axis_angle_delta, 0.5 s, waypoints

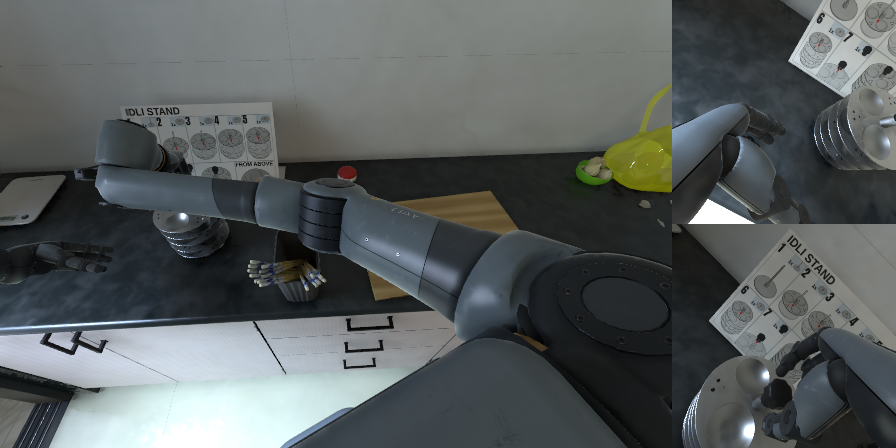R 711 92 197, 0 0 -100, 98 -20 0, 28, tips 17 16 123, 26 77 125, 6 44 75, -13 40 66. L 625 274 149, -22 -79 -57, -81 -18 56, 96, tips 17 13 122, 29 -106 123, 6 -107 125, -18 -107 121. Camera 119 -33 657, 57 -28 -77, -44 -90 0

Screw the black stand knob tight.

right position: 0.3 -0.2 0.1; rotation: 0.00 0.01 1.00 41.5; gripper: 2.8; thumb: 0.0 0.0 0.0; index: 0.0 0.0 0.0; middle: 0.0 0.0 -0.1; ring: 0.0 0.0 0.0
left position: 0.0 -0.1 0.0; rotation: 1.00 0.04 -0.09 0.1
